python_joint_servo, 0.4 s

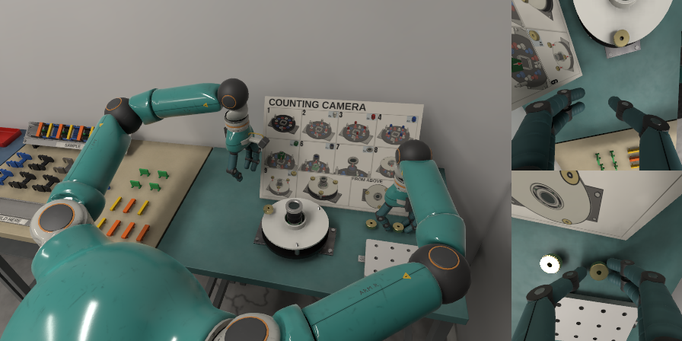R joints 106 63 -70 69 -89 91 -94, 635 -290 19, 0 -1 -100, 56 -83 1, 29, tips 0 -23 145, 12 22 147, -12 24 147. L joints 122 56 -68 96 -77 100 -109, 512 100 141, 0 0 -100, -100 -3 0, 33, tips 0 25 145, 12 -25 147, -12 -25 147. Torso joints 363. Base. Camera -59 -406 789, 59 48 -65, 57 -82 -9
right.servo_j([1.852, 1.093, -1.224, 1.198, -1.549, 1.581, -1.635])
right.gripper.move(0.029)
right.move_thumb(0.000, -0.023, 0.145)
right.move_index(0.012, 0.022, 0.147)
right.move_middle(-0.012, 0.024, 0.147)
left.servo_j([2.130, 0.982, -1.186, 1.679, -1.350, 1.749, -1.902])
left.gripper.move(0.033)
left.move_thumb(0.000, 0.025, 0.145)
left.move_index(0.012, -0.025, 0.147)
left.move_middle(-0.012, -0.025, 0.147)
torso.move(0.363)
base.move(0.000, 0.000, 0.000)

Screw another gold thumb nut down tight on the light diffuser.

right.servo_j([1.851, 1.093, -1.224, 1.199, -1.550, 1.579, -1.636])
right.gripper.move(0.015)
right.move_thumb(0.000, -0.016, 0.145)
right.move_index(0.012, 0.016, 0.147)
right.move_middle(-0.012, 0.016, 0.147)
left.move_thumb(0.000, 0.026, 0.146)
